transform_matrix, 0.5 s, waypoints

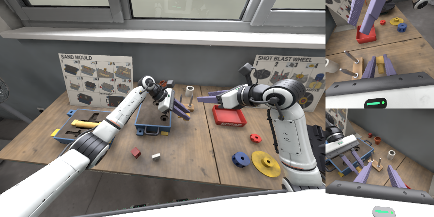R 504 -249 167, 70 30 -64, 40 -92 0, 60. L 480 -170 73, -20 -74 -65, -97 26 0, 29. Base. Head -6 48. Camera 148 -8 514, 66 -7 -75, -10 -99 0
right matrix: 0.591 0.396 0.702 0.504 0.254 -0.918 0.304 -0.249 0.765 -0.002 -0.644 0.167; gripper: 0.060
left matrix: -0.167 -0.966 -0.196 0.480 -0.625 0.257 -0.737 -0.170 0.763 -0.001 -0.647 0.073; gripper: 0.029
base: 0.000 0.000 0.000
head: -0.104 0.846

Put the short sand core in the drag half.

right matrix: 0.592 0.396 0.702 0.504 0.254 -0.918 0.304 -0.249 0.765 -0.001 -0.644 0.167
left matrix: 0.179 -0.962 0.208 0.503 -0.620 -0.274 -0.736 -0.012 0.764 0.003 -0.645 0.145; gripper: 0.023
